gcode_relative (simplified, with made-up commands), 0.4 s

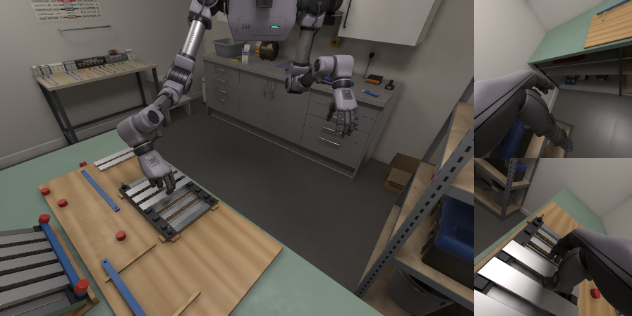R 571 -377 70, 0 0 -100, 71 70 0, 37, tips 14 20 125, 23 71 126, 5 71 125, -12 42 57, -28 40 52. L 410 260 214, 0 0 -100, -100 0 0, 96, tips 15 12 123, 26 -105 124, 5 -106 125, -16 -106 122, -40 -102 103. Base. Camera 1172 -172 634, -80 6 -60, 6 100 2

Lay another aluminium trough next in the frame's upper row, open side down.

T1 G91 G1 X-53.2 Y-53.0 Z14.4 A0.0 B0.0 C0.0 S33.5
T1 M100 (thumb) 0.4 2.9 0.4
T1 M100 (index) 0.3 -0.3 0.0
T1 M100 (ring) -0.1 -1.2 6.6
T1 M100 (little) -0.2 -1.2 6.0
